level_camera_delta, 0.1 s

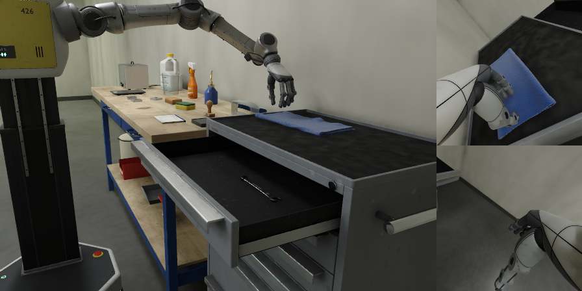R -681 -1 772, 0 100 0, 44 0 -90, 104, tips 9 -10 133, 25 112 135, 7 113 135, -11 113 131. L 222 194 1278, 0 100 0, -49 0 87, 40, tips 14 -23 134, 25 -79 135, 6 -79 135, -11 -80 132. Camera 361, 0 27 96, 100 0 0

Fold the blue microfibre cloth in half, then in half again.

R500500500500500500500 L503522493499500500501t500500500
